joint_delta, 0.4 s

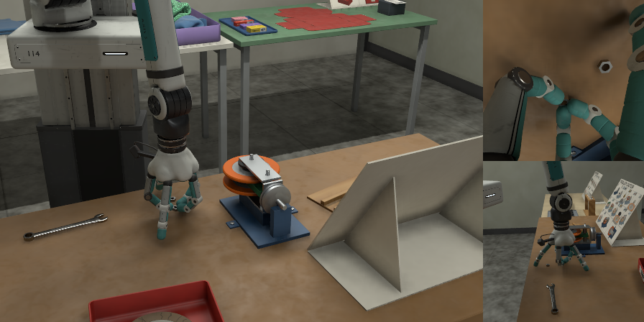R joints -41 48 120 1 12 -56, 368 272 12, 0 0 -100, -12 99 0, 9, tips 0 -13 132, 101 -33 139, 8 10 132, -7 10 132, -102 -33 138. Torso joints 861. Camera 1439 381 664, -89 3 -45, 3 100 1

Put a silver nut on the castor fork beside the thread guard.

R500477511500512500491t500502499i493503505m499499499r501498498l501500500
